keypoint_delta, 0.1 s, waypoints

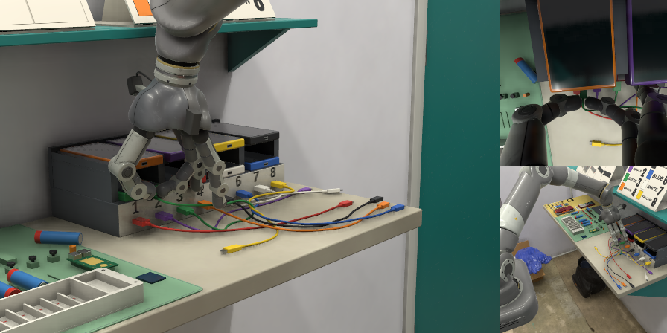R -139 292 1129, -20 97 15, 77 6 63, 4, tips 0 -15 159, 30 95 176, 0 12 161, -30 96 176. Camera 352, 0 22 98, 100 1 0

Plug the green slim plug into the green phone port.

R502500500497500496503500502t500496500i500522487m500505499r500527483
